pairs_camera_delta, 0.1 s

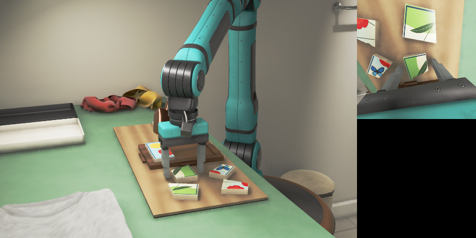R 12 123 1025, 1 95 31, -95 11 -29, 75. Camera 459, -1 -95 -31

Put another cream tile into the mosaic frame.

grip=-6
